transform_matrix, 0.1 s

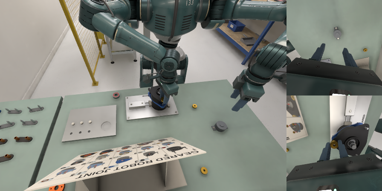R 433 -41 128, 0 0 -100, -91 -41 0, 25. L 490 234 187, 0 1 -100, 95 -30 -1, 58. Base. Camera 825 -118 605, -65 -3 -76, -4 100 -1
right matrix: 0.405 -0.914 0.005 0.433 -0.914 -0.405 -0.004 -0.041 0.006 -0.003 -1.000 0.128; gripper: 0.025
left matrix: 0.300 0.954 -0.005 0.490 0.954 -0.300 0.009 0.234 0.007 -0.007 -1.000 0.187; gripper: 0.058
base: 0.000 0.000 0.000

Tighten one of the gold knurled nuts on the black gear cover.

right matrix: 0.044 -0.999 0.003 0.433 -0.999 -0.044 -0.006 -0.041 0.006 -0.003 -1.000 0.128; gripper: 0.015
